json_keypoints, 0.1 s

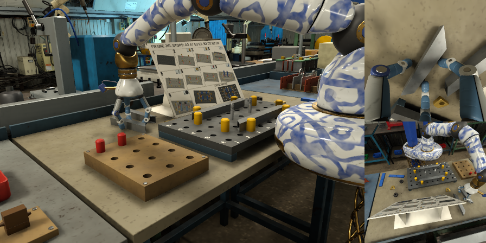R 617 -278 19, 0 0 -100, -62 -79 0, 62, tips 0 -39 147, 34 19 147, -33 20 147. Base. Camera 432 638 298, 2 -96 -29, -100 -1 -2
{"arm": {"points": [617.2, -277.7, 138.6, 642.3, -245.6, 18.5, 591.5, -310.1, 18.7], "thumb": [0.0, -39.3, 146.7], "index": [33.8, 19.3, 146.5], "middle": [-33.5, 19.7, 146.6]}, "base": [0.0, 0.0, 0.000]}

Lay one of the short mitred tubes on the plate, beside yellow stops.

{"arm": {"points": [617.2, -277.7, 138.7, 639.6, -249.2, 18.6, 594.3, -306.6, 18.8], "thumb": [0.0, -34.3, 146.7], "index": [29.8, 17.3, 146.5], "middle": [-29.5, 16.7, 146.6]}}
